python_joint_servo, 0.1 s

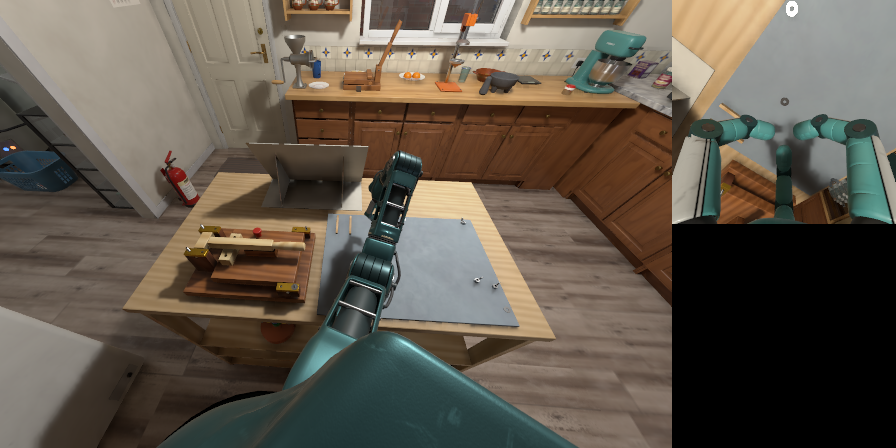R joints 78 55 70 20 -90 155, 241 -574 119, 0 0 -100, -69 72 0, 24, tips 0 -20 137, 18 10 137, -17 10 137. Torso joints 617. Base. Head -56 48. Camera 74 -66 651, 37 -55 -74, -83 -56 0
arm.servo_j([1.361, 0.967, 1.221, 0.348, -1.566, 2.698])
arm.gripper.move(0.024)
arm.move_thumb(0.000, -0.020, 0.137)
arm.move_index(0.018, 0.010, 0.137)
arm.move_middle(-0.017, 0.010, 0.137)
torso.move(0.617)
base.move(0.000, 0.000, 0.000)
head.move(-0.979, 0.839)

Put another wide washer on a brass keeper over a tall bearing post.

arm.servo_j([1.361, 0.975, 1.223, 0.348, -1.575, 2.701])
arm.move_middle(-0.018, 0.011, 0.137)
torso.move(0.592)
